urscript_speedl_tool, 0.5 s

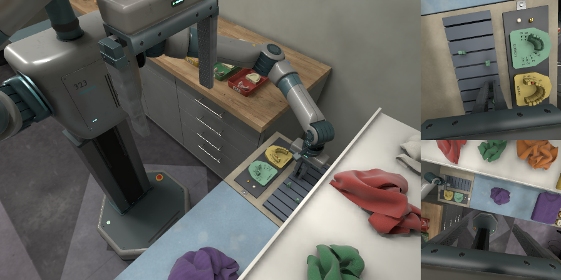R -53 264 293, 0 100 0, -65 0 -76, 128. L 352 883 540, 0 100 0, -71 0 71, 13. Base. Camera 914, 0 77 63, 100 0 0

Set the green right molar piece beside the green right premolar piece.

speedl(in_tool([0.000, 0.000, 0.000, 0.00, 0.00, 0.00]), a=5) # right
rq_move(0) # right
speedl(in_tool([0.023, 0.020, -0.082, 0.00, 0.00, -0.28]), a=5) # left
rq_move(238) # left
set_base([0.000, 0.000, 0.000])
